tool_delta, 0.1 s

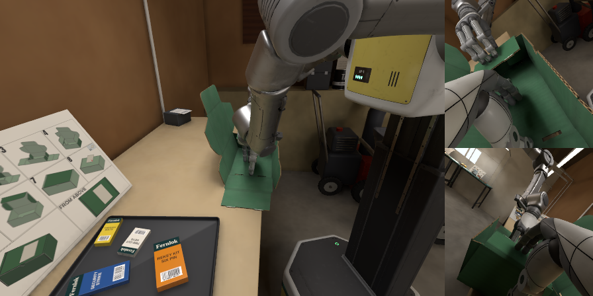R 124 335 834, -10 88 -46, -19 -47 -86, 81, tips 9 -9 134, 25 88 136, 6 90 135, -11 88 131. L 91 396 675, -1 100 2, -12 1 -99, 68, tips 12 -9 133, 25 -93 135, 6 -92 135, -11 -93 132. Camera 1263, -2 43 90, 100 4 0

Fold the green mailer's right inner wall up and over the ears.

R501502505496500500475t501520502i500493499m500497499r500497500 L500502509498501500501t500499501i500500500m501497502r500500500
